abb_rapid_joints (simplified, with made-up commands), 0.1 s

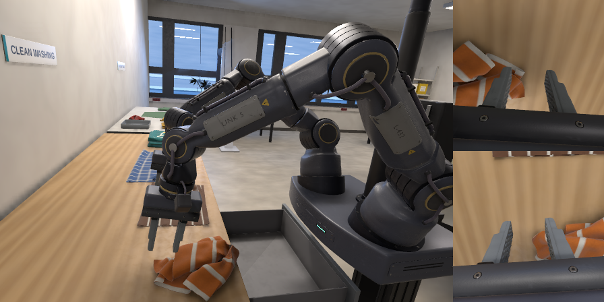R joints 3 53 21 77 -49 55 -53, 603 -129 971, 17 0 -98, -98 0 -17, 39. L joints -7 50 5 78 -34 50 -60, 601 130 973, 18 0 -98, 98 0 18, 40. Torso joints 592. Base. Camera 591 600 1318, -22 -94 -28, -98 21 7
T_ROB_R: MoveAbsJ [3.0,52.6,21.4,77.2,-48.6,55.5,-52.8], v10, fine, tool0;
T_ROB_R: g_MoveTo 39.3;
T_ROB_L: MoveAbsJ [-6.7,50.5,4.9,77.7,-33.7,49.7,-60.4], v10, fine, tool0;
T_ROB_L: g_MoveTo 40.3;
Set_torso [592.2];
Set_base [0.0,0.0,0.0];

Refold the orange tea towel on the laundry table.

T_ROB_R: MoveAbsJ [2.6,53.3,21.4,76.6,-48.5,55.6,-52.6], v30, fine, tool0;
T_ROB_L: MoveAbsJ [-6.5,50.8,5.0,77.5,-33.6,49.7,-60.6], v20, fine, tool0;
